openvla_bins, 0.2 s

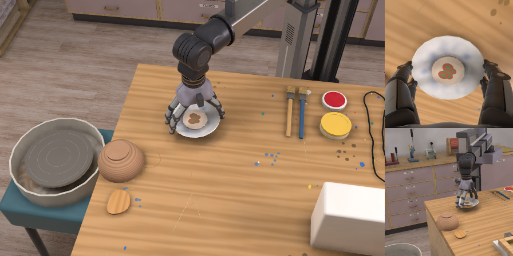R 8 -29 1246, 4 61 79, 94 -29 18, 126, tips 19 -74 146, 18 71 147, -18 71 147, -18 -74 146. Camera 1007, -4 -61 -79

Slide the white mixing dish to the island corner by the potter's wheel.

119 112 141 128 128 128 231 127 129 128 129 128 128 129 128 128 129 128 128
